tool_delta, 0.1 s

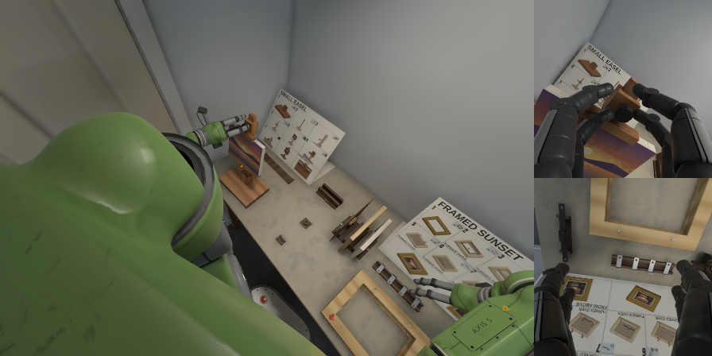R 496 678 29, 0 100 0, -75 0 66, 126, tips 18 -74 147, 18 74 147, -18 74 147, -18 -74 147. L -94 496 588, 73 18 66, 62 -58 -53, 22, tips 18 18 147, 18 -19 147, -18 -19 147, -18 21 147. Base. Head 42 55. Camera 859, 0 82 57, 100 0 0

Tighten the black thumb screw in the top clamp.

R500500500i500500500 L499500500500500499491t500494500i500505500m500505500r500500499 B500500500
